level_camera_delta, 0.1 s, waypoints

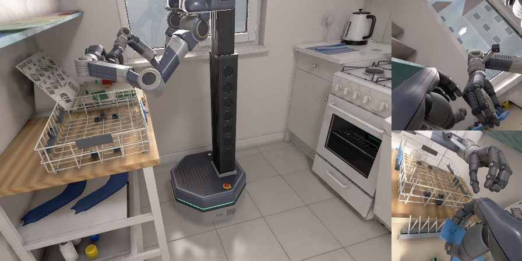R -447 351 1294, -2 96 -28, -32 -27 -91, 35, tips 16 22 124, 23 71 125, 7 72 125, -10 43 56, -22 42 51. L -475 264 1220, -6 57 82, 4 82 -57, 21, tips 15 -29 124, 21 -65 125, 4 -65 125, -12 -65 121, -28 -67 109. Base. Camera 1328, -3 50 87, 100 6 0

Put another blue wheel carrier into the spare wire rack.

R503494501493494503485t500517496i499491498m500491497r500500500l501499501 L500504505500499500499t500500500i500501500m500500501r500499500l500499500 B500500500
